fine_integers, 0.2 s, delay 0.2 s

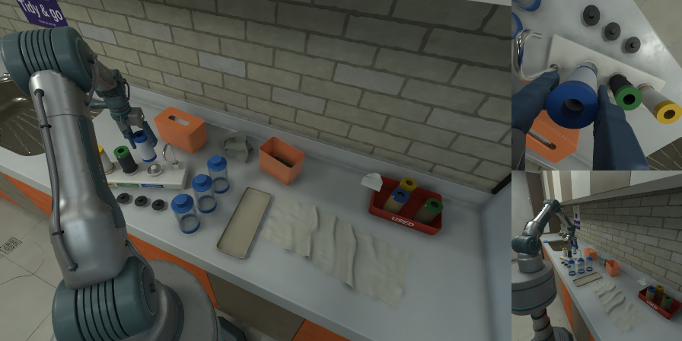R 436 486 199, 0 0 -100, -56 83 0, 57. Base. Camera 49 -263 901, 56 33 -76, 53 -85 1
43594,48607,19948,9264,-29974,23,5687,0,0,0

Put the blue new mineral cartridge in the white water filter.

43724,48584,15376,9268,-29991,26,4745,8,-8,-1
